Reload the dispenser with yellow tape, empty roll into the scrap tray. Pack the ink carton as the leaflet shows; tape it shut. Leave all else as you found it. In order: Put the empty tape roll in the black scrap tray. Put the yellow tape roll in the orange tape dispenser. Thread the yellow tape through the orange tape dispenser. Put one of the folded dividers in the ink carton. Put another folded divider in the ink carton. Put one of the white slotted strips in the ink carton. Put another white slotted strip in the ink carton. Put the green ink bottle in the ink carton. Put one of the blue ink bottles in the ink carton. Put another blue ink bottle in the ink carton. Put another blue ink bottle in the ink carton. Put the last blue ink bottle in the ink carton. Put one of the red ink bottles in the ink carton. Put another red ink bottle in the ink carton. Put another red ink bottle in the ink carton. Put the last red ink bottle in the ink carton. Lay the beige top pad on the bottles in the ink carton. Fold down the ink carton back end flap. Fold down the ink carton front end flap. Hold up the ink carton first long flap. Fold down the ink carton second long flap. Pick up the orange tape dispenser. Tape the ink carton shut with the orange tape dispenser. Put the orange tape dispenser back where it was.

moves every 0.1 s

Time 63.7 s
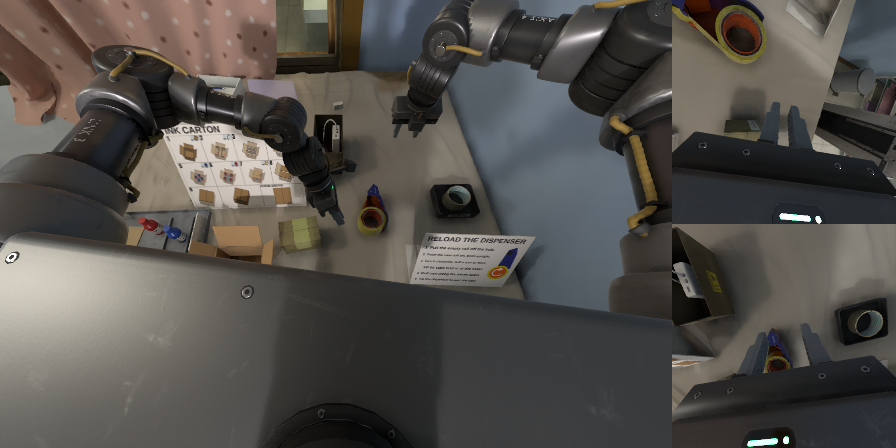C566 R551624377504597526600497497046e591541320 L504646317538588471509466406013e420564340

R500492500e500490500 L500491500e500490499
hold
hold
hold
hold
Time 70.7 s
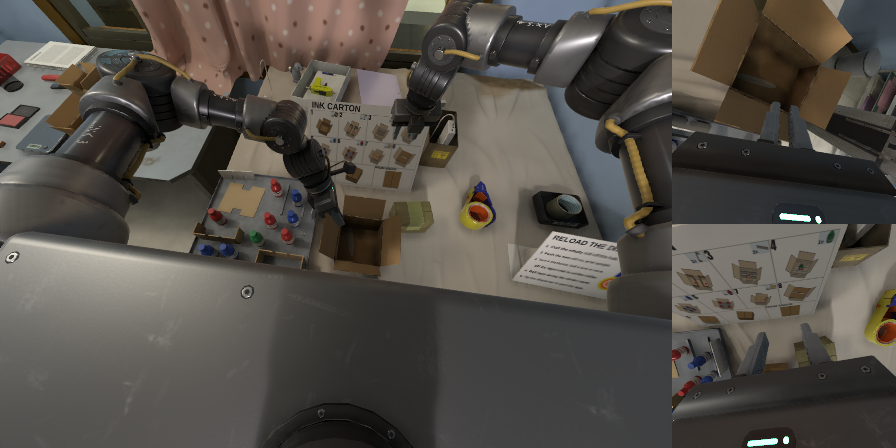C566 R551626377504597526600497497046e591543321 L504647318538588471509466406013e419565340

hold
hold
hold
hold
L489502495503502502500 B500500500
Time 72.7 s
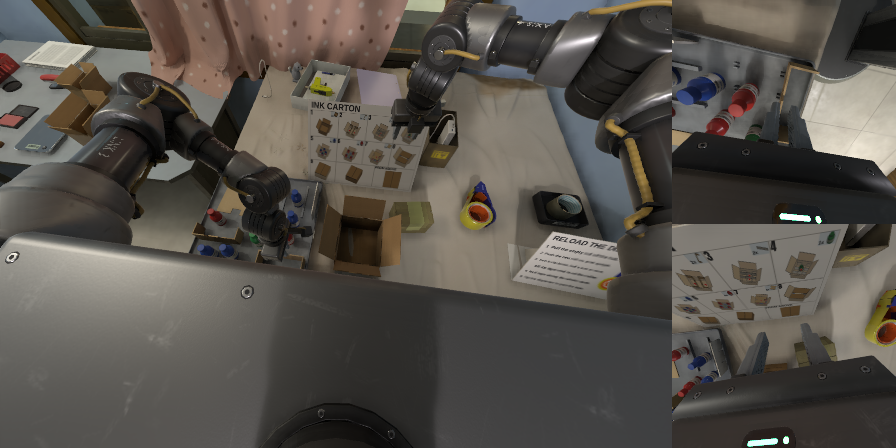C566 R551626377504597526600497497046e591542321 L461671302500600500484500401013e417573337

L500541500500501500500
L500531501
L500517500
hold
hold
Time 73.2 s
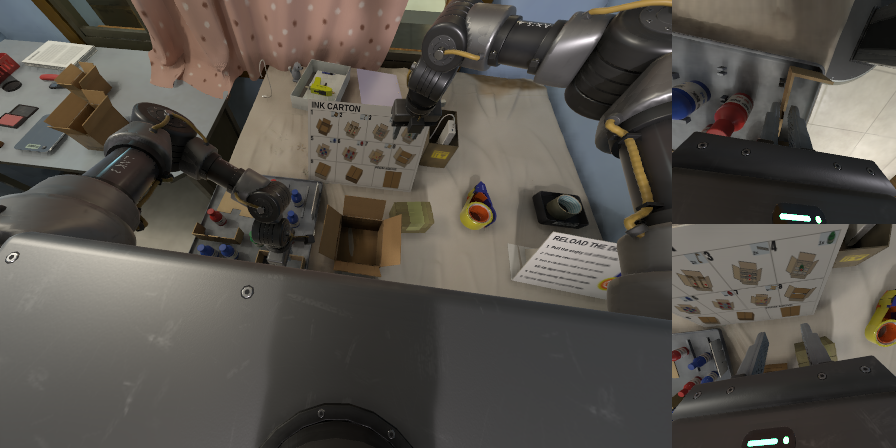C566 R551626377504597526600497497046e591543320 L461682302500600500483500401013e415584333

hold
L500500500500500500487
hold
hold
hold
L500498499
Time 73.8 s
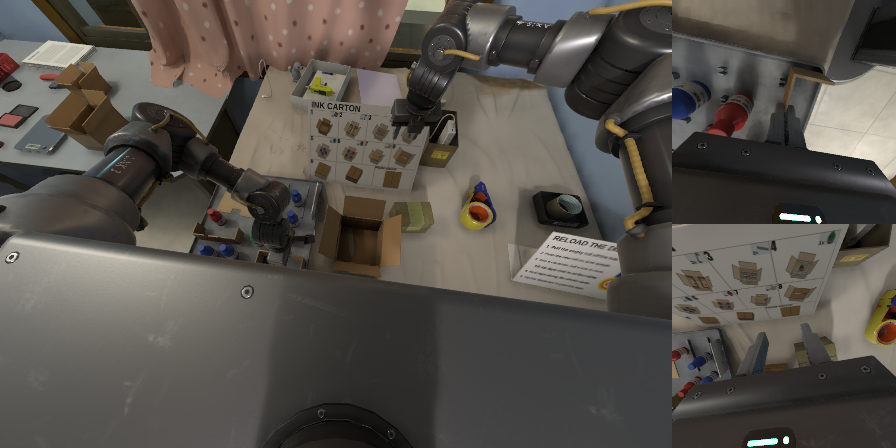C566 R551626377504597525600497497046e591543320 L461682302500600500483500401002e415584333

L500490499
L501478500500501500500e507481509
L507461502499505500500
L513447504499510500500
L518439506499514500500
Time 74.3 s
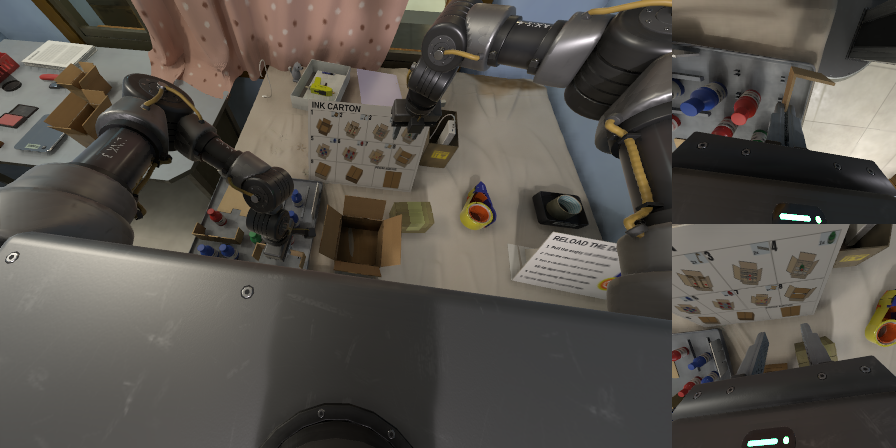C566 R551626377504597525600497497046e592543320 L464666303501600500476500403002e420571338

L522438507498517500500
L526440508498521500500e526441509
Re500501500 L530442509498524500500e526440505
L537446509498529499500e526447500
L543452508497534498500e525455497
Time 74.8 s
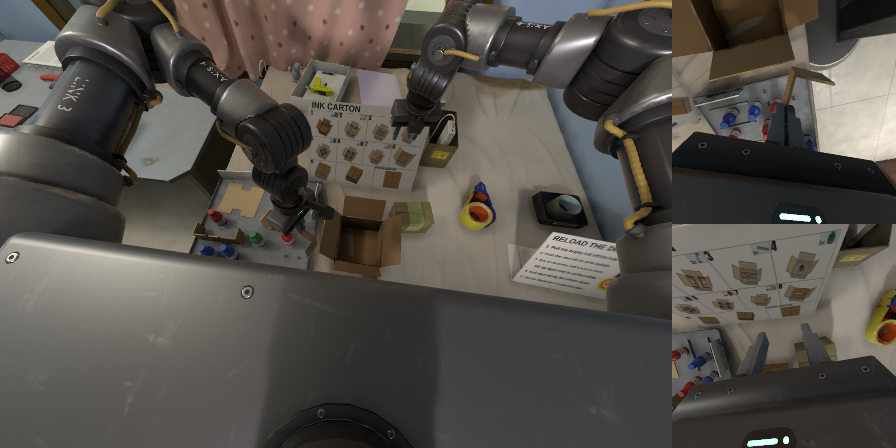C566 R551626377504597525600497497046e591543320 L479635307501600497438498421002e434541342

L545467507497537498500
L546485505497538498500
L545508502497539498500
L543528500498538498500
L536545498498533498500
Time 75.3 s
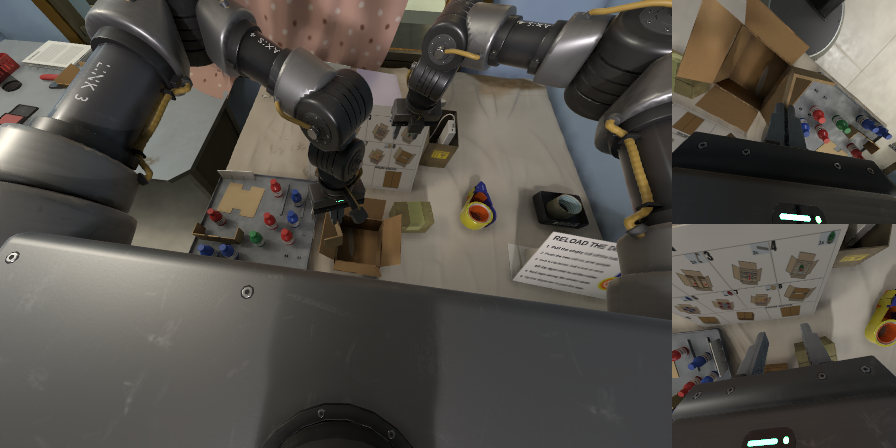C566 R551626377504597525600497497046e591543320 L503631309499600491402498480002e453538341

Re500499500 L529554496499527498500e535540494
Re500498500 L520548496499519498500e526534494
L512536498500513498500
L505520499500507499500
hold
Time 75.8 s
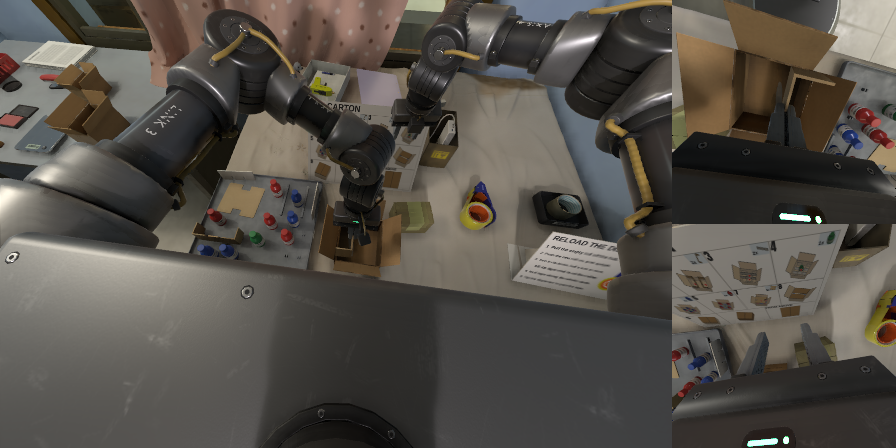C566 R551626377504597526600497497046e591542320 L513652308498599489401500514002e466554338

L500501500
hold
L500502500
L500509499500501500500
L501517499
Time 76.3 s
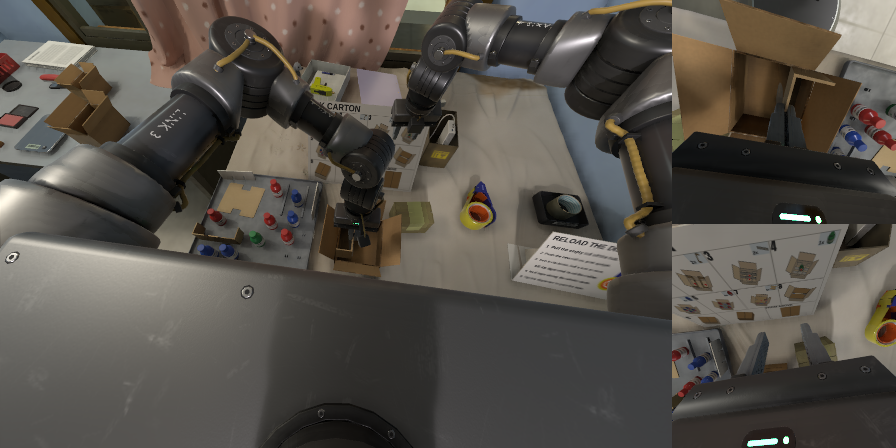C566 R551626377504597526600497497046e591542320 L513655308498599489401500515002e466555338

L501517500
L501513501
L500509502501501499500
L500507503503501499500
L500508501506500499500
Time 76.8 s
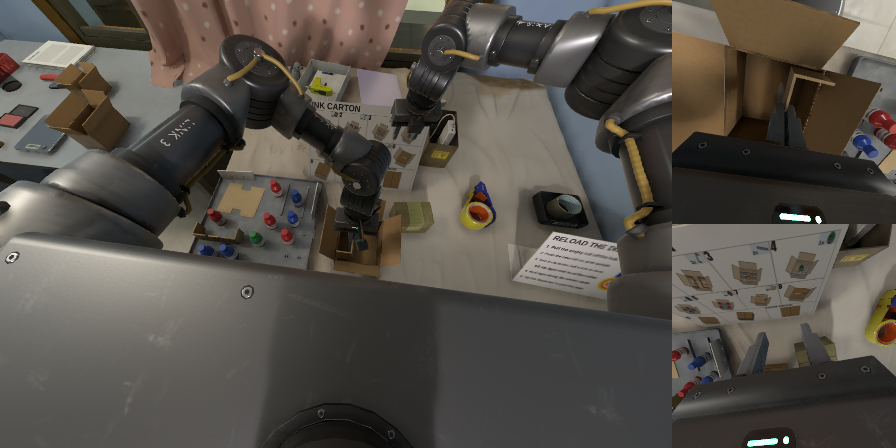C566 R551626377504597525600497497046e591542320 L513661309499600492401500515002e467560337

L500510498507500499500
L499513496506500499500
L499517497505500499500
L499523498
L499528499
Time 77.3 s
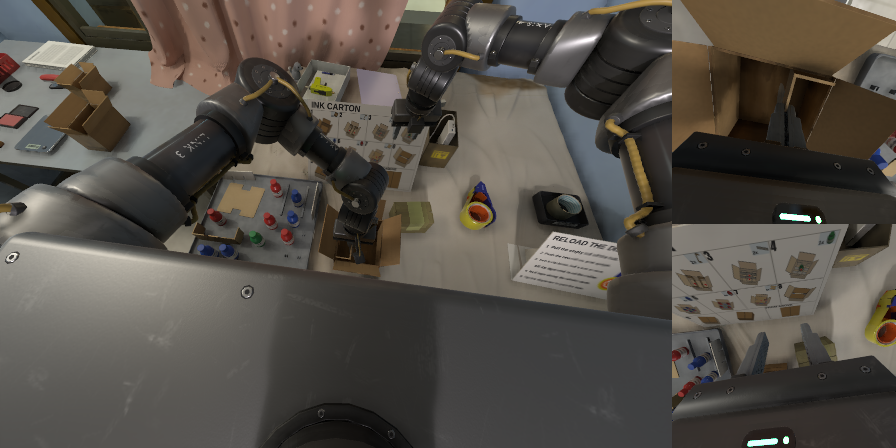C566 R551626377504597526600497497046e591542320 L513671307500600500401500516002e470567335

L499530500
L500529500
L500523500
L500516500
L500509500
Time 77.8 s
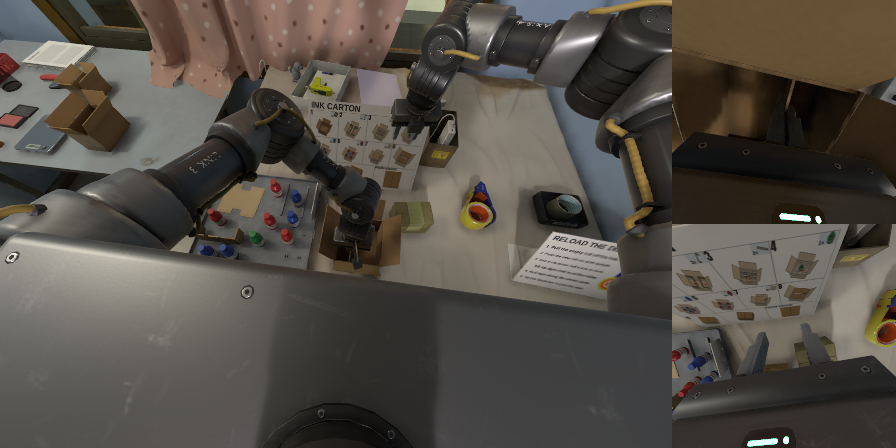C566 R551626377504597526600497497046e591542320 L513684307500600500401500516002e470577332

hold
hold
L500500500
hold
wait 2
L500500500500500500515
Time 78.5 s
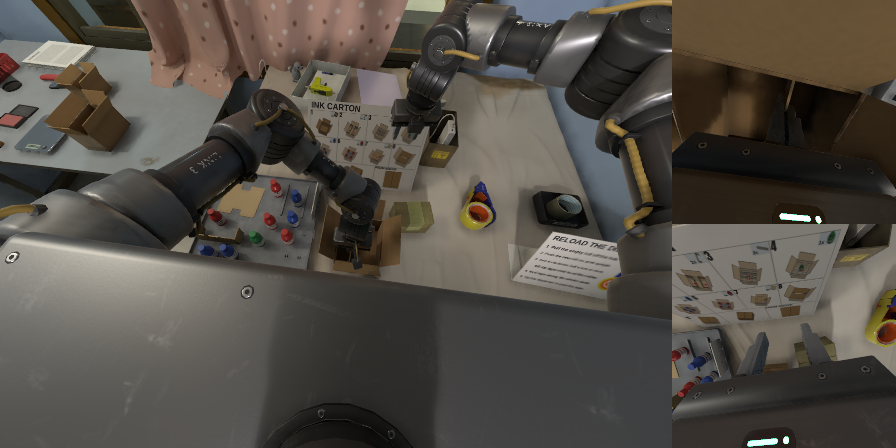C566 R551626377504597525600497497046e591542320 L513684307500600500401500516002e470577332

L500500500500500500511
hold
hold
hold
hold
L500499500
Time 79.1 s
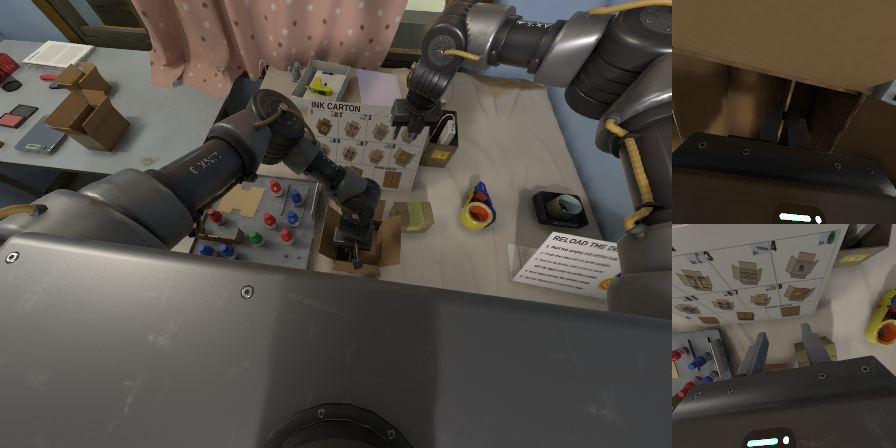C566 R551626377504597526600497497046e591542320 L513684307500600500401500516013e470577331

L500493500
L499484500
L498470500500499500500
L497459500500498500500
L490450500500494500500
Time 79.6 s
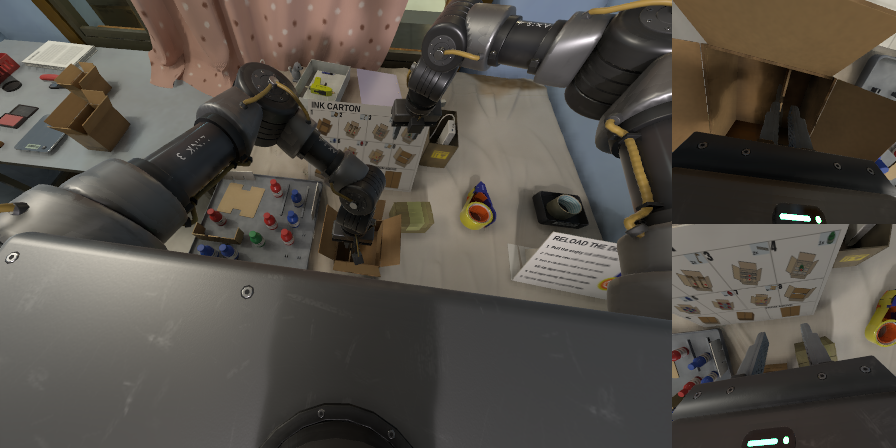C566 R551626377504597525600497497046e591542320 L512669307501600500401500513013e469568334

L479446501500490501500
L463454503500484501500
L449467505500479500500
L440482505499476500500
L435492505499475500500
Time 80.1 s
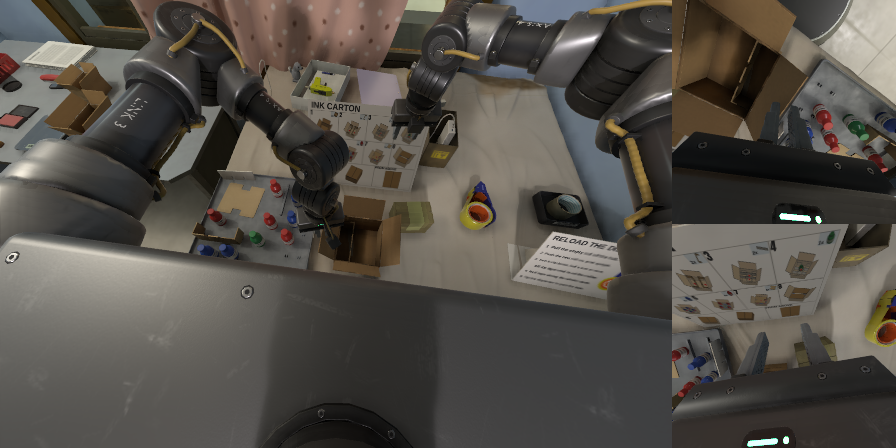C566 R551626377504597526600497497046e591542320 L488651310501600500402501478013e448553342

L435498505500476501500e436495504
L436500505500476501500e433497498
L437500505500475500500e427498491
L436500505500475500500e423497484
L435500505500476501500e422496477
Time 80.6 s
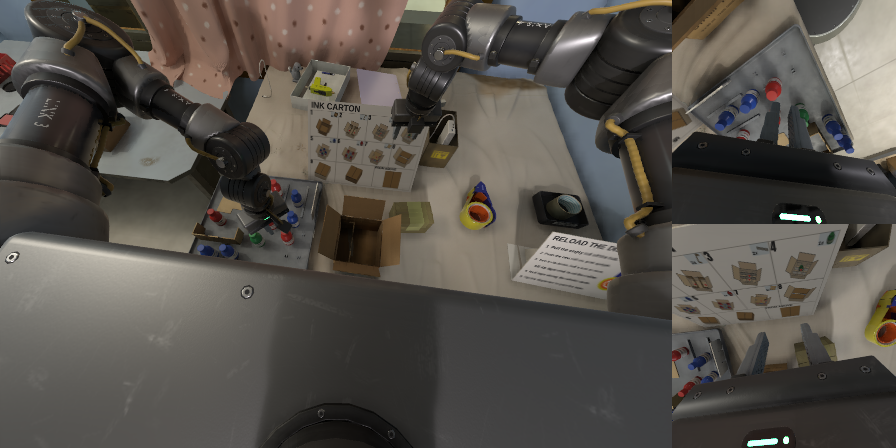C566 R551627377504597525600497497046e591543320 L453651313500600501423501437013e410552339

L435500505499476500500e421496467
L435500505500476500500e417503454
L436500504500476500500
L435501505500475501500
L437506505500476501500
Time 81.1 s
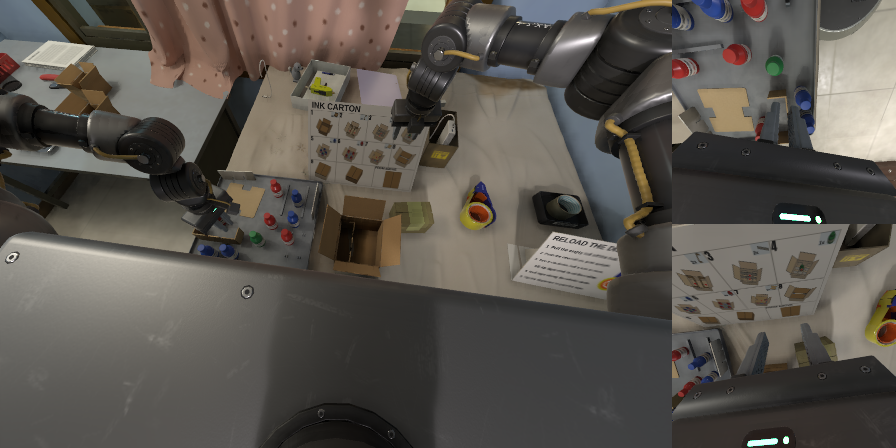C566 R551626377504597526600497497046e592543321 L418651316500600500459500409013e368551314

L442515505500478500500
L448527505500479500500e470514455
L460532504500484501500
L476529502501490501500
L489518501
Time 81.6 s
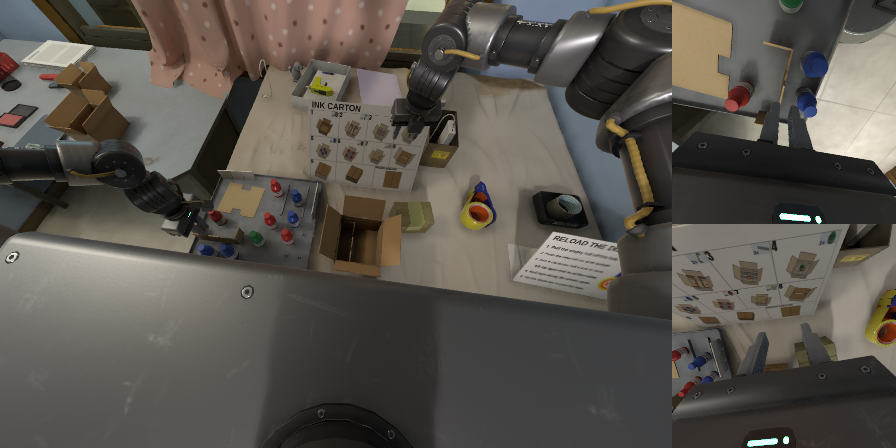C566 R551626377504597526600497497046e592542320 L397665317500600500487500401013e355557294

hold
L501500500500500500500
hold
L500502500500500500505
L502517501
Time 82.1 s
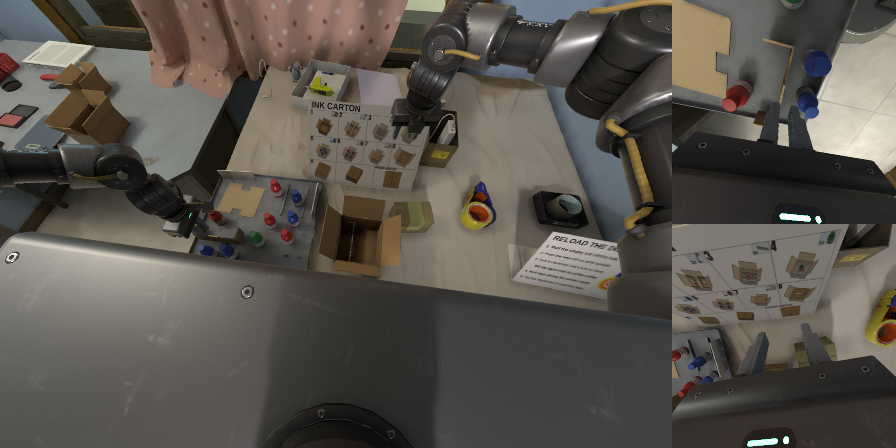C566 R551626377504597526600497497046e591542321 L396666318500600500487500401017e354557294

L503535502
L503539502
L502532501
L501519500
L500507500
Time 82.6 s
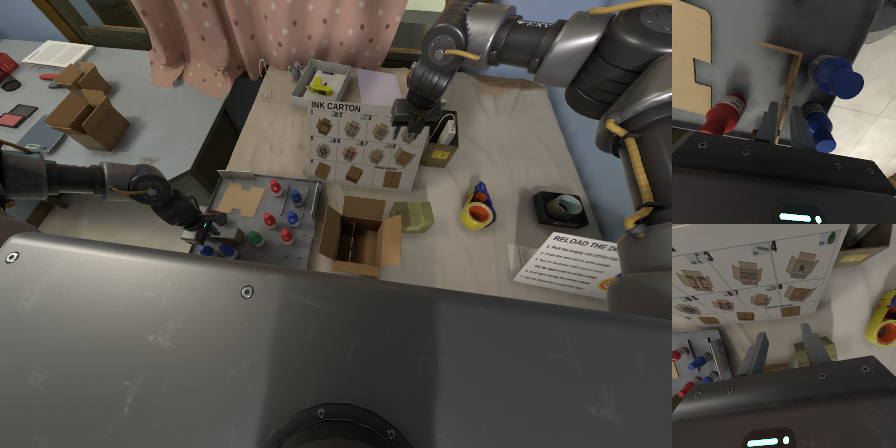C566 R551626377504597525600497497046e591542320 L397682318500600500487500401018e359566300

hold
hold
hold
hold
L500499500500500500482
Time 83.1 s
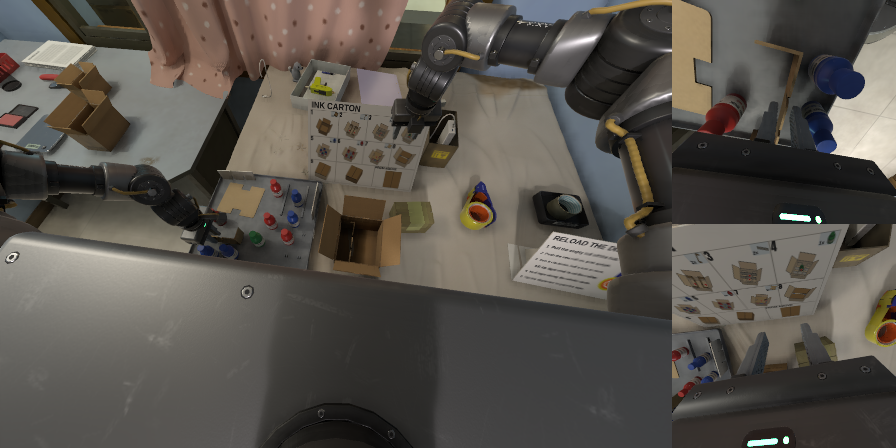C566 R551626377504597525600497497046e591542320 L397682318500600500487500401018e359566300

hold
hold
hold
L500497500
L500488500
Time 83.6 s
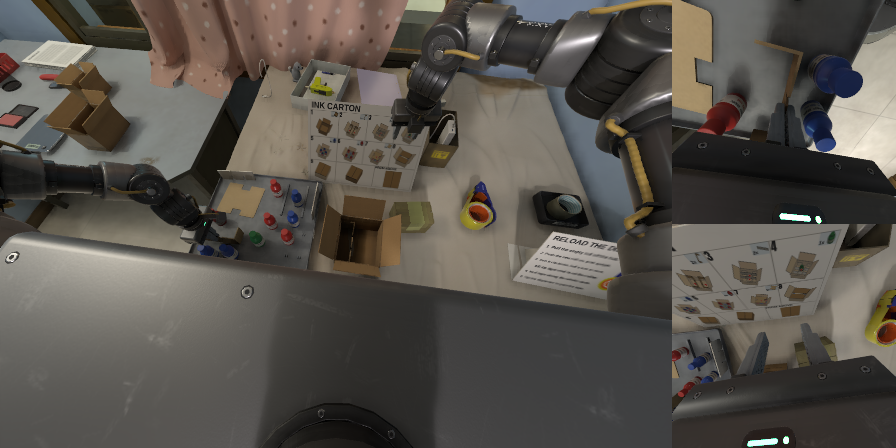C566 R551626377504597525600497497046e591542320 L397681318500600500487500401002e359566299

L502474500500501500500
L506458499500504500500
L511445499499507500500e493473495
L515439499499510500500e497471499
L521441499498513501500
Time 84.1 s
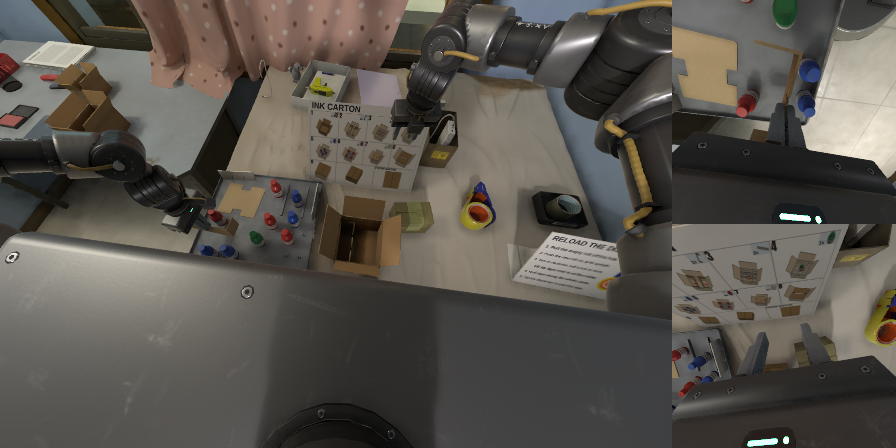C566 R551627377504597525600497497046e591543321 L403655318501600500475500403002e355555296

L532447498498516501500
L543457498498518500500
L554473497498520500500
Re501500500 L562486497497522500500e552489558
L565495497497522499500e563493558
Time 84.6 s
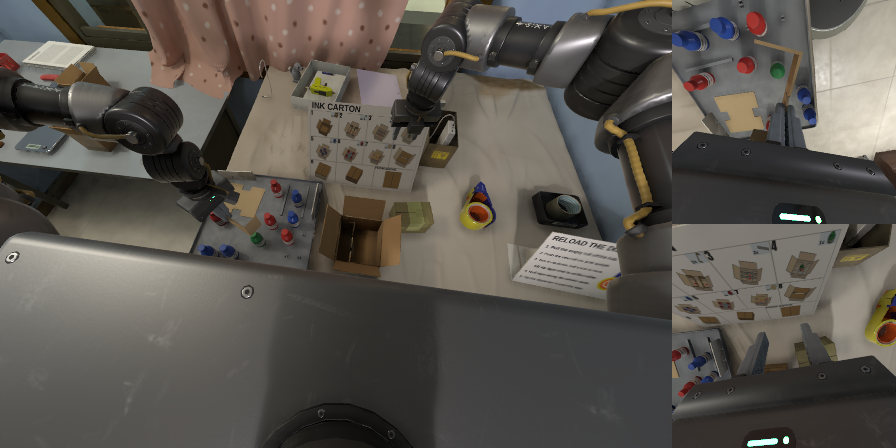C566 R551626377504597526600497497046e592543321 L430639317500600497442497419002e371547316

L566498497498522498500
L565499497499521498500
L564500496499521498500
L565500496498522499500e576493530
L564500497498521499500e576486522
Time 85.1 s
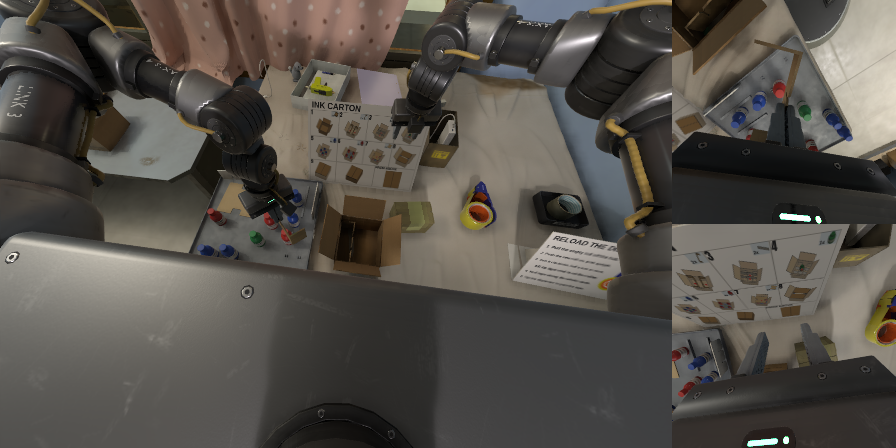C566 R551626377504597525600497497046e592542320 L465638315500600494414497448002e410545339

L564499497498521499500e571491514
L565499497499521498500
L564500497499521498500
L563501497499521498500
L564503497498521498500
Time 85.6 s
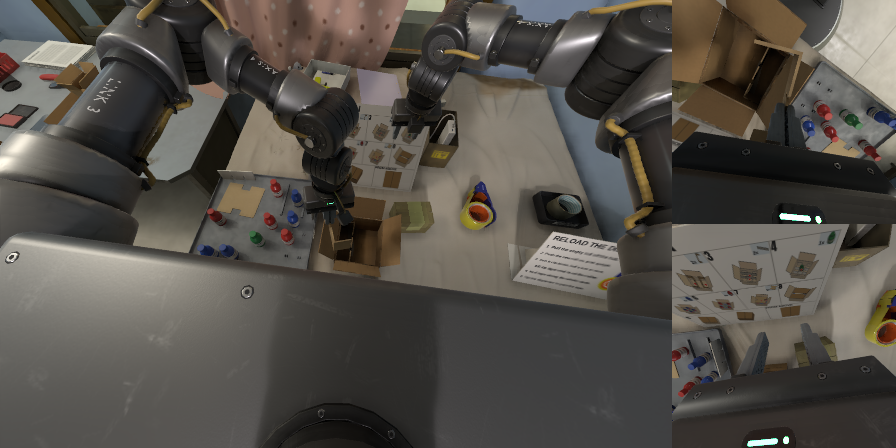C566 R551626377504597525600497497046e591542320 L499639313499600491401498486002e447544342

L562509497499521498500
L557522497499519498500
L547530497499516499500
L530531499500510499500
L516525500500506499500
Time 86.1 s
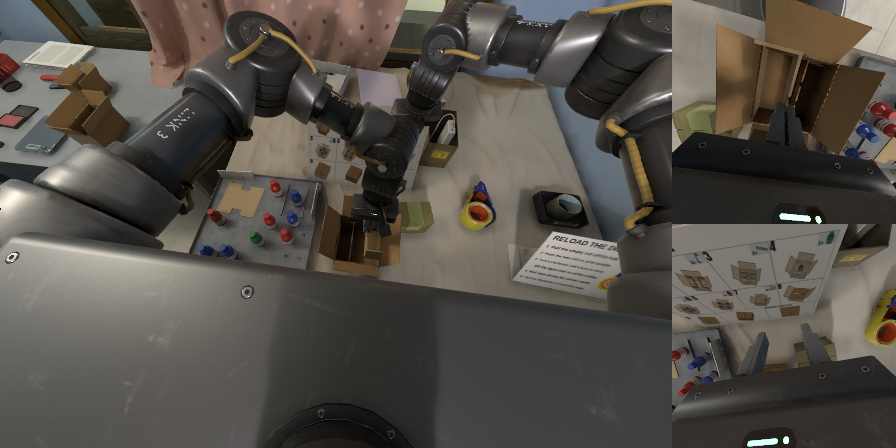C566 R551626377504597526600497497046e591542320 L524651312497599489401499514002e473553335

L505513501
hold
hold
hold
hold
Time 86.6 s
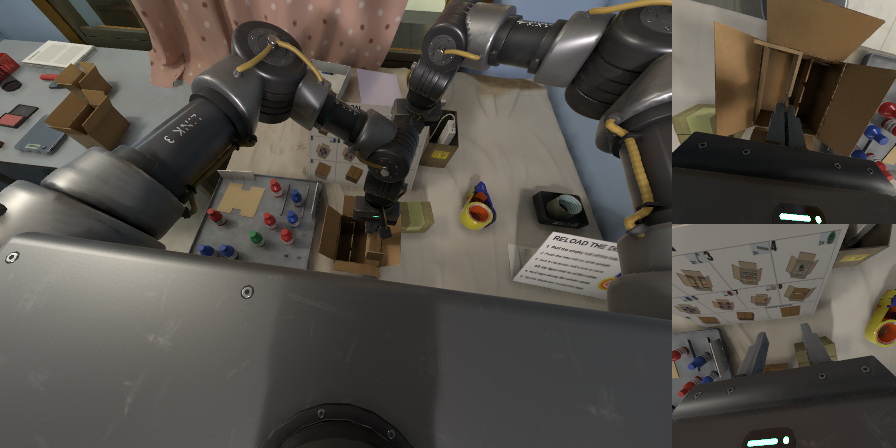C566 R551626377504597526600497497046e591542320 L525653312498599489401500516002e475555334

hold
hold
L499500500
hold
hold
Le500497500
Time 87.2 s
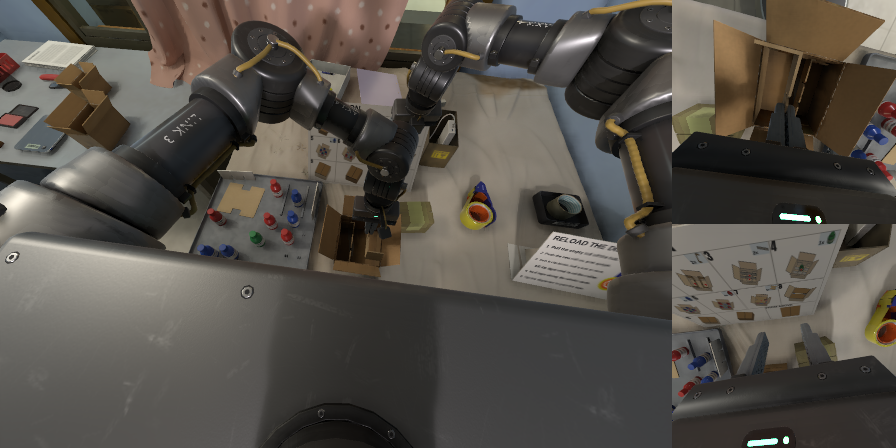C566 R551626377504597525600497497046e591542320 L525653312498599489401500516002e475555334

Le505490499
Le508482497
Re501498500 Le510478496
Le509482497
hold
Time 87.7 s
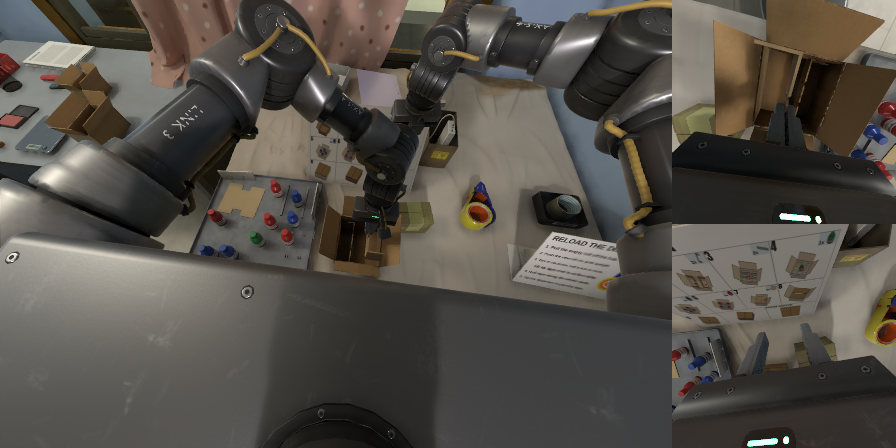C566 R551627377504597526600497497046e591543321 L525654312498599489401500516002e478548333

hold
hold
hold
hold
L500507500
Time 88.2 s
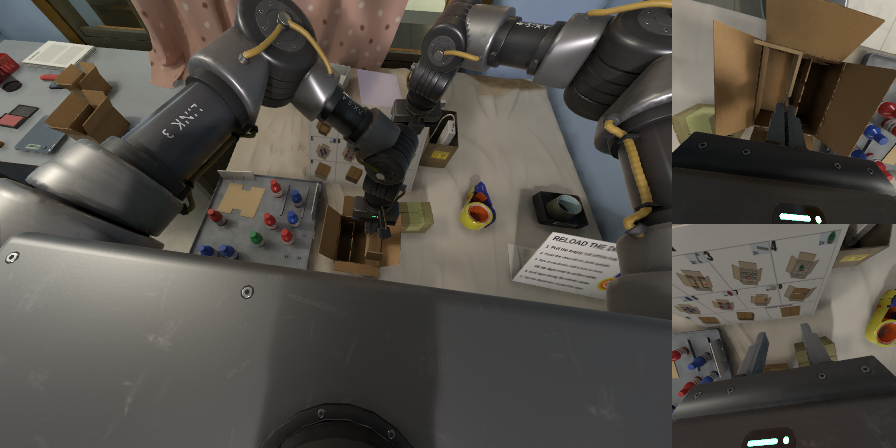C566 R551627377504597525600497497046e591543320 L525654312498599489401500516002e479547333

L501515500499500500500
L501516500
L500513500
L500509502501500500500
L500507502503500499500
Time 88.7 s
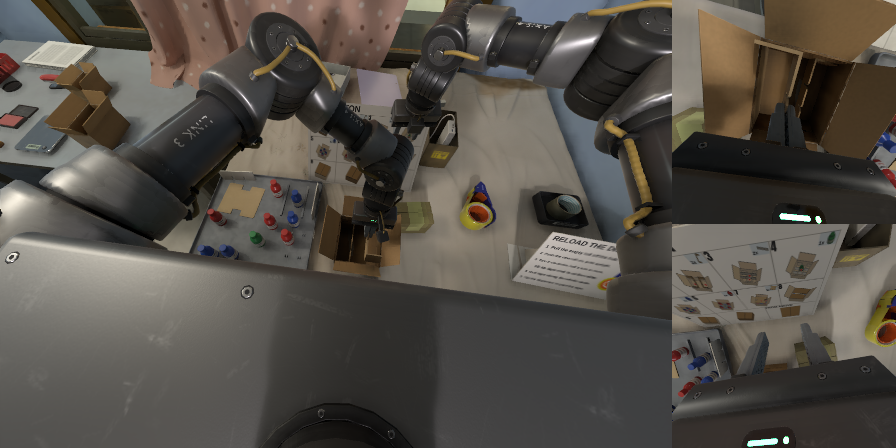C566 R551627377504597525600497497046e591543320 L525661312498599488401500516002e480553332

L500507501506499499500
L499508498508499499500e503509498
L500512497507500499500e501516498
L500516497504501499500e500520498
L501522498e499527497
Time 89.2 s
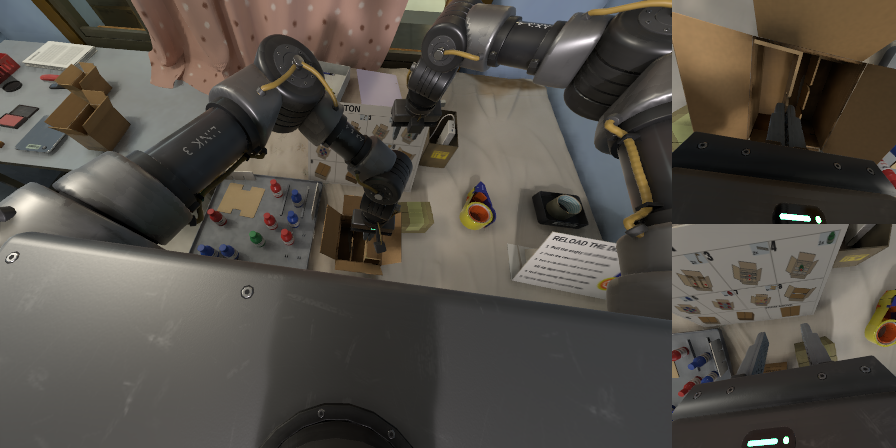C566 R551626377504597526600497497046e591543320 L525666312500600499401500515002e480559331

L501528499501500500500e497533496
L500530500
L500529500
L500524499
L500517499
